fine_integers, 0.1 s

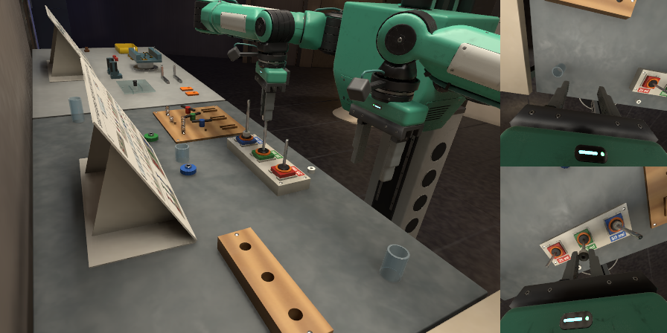R 428 -62 147, 0 0 -100, -26 -97 0, 20. L 435 299 184, 0 0 -100, 0 -100 0, 57. Base. Camera 888 658 453, -45 -76 -48, -88 47 7
42786,-6165,14732,31122,-4104,7,1992,43465,29931,18365,31376,-24,44,5694,0,0,0

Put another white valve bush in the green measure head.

42768,-6149,14392,31120,-4103,-4,0,43490,29928,18352,31371,-25,42,5694,-1,0,2
